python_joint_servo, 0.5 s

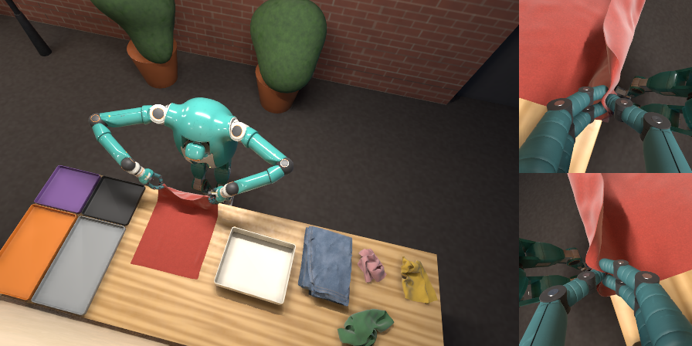R joints 68 84 -69 126 -71 49 -112, 348 -163 944, 0 56 -83, 94 -28 -20, 0, tips 0 -9 145, 12 0 146, -12 2 147. L joints 66 81 -66 126 -74 51 -109, 349 151 945, 0 -56 -83, -94 -28 19, 0, tips 0 8 145, 12 -5 147, -12 -3 147. Torso joints 485. Base. Camera 962 494 2483, -48 -6 -87, -22 97 5
right.servo_j([1.179, 1.463, -1.207, 2.204, -1.242, 0.856, -1.959])
right.gripper.move(0.000)
right.move_thumb(0.000, -0.009, 0.145)
right.move_index(0.012, 0.000, 0.146)
right.move_middle(-0.012, 0.002, 0.147)
left.servo_j([1.150, 1.418, -1.150, 2.204, -1.290, 0.890, -1.895])
left.gripper.move(0.000)
left.move_thumb(0.000, 0.008, 0.145)
left.move_index(0.012, -0.005, 0.147)
left.move_middle(-0.012, -0.003, 0.147)
torso.move(0.485)
base.move(0.000, 0.000, 0.000)

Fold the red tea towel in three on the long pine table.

right.servo_j([1.185, 1.443, -1.210, 2.179, -1.253, 0.867, -1.952])
right.move_thumb(0.000, 0.017, 0.130)
right.move_index(0.012, -0.020, 0.135)
right.move_middle(-0.012, -0.020, 0.134)
left.servo_j([1.149, 1.404, -1.150, 2.179, -1.286, 0.896, -1.909])
left.gripper.move(0.001)
left.move_thumb(0.000, -0.018, 0.130)
left.move_index(0.012, 0.017, 0.135)
left.move_middle(-0.012, 0.017, 0.135)
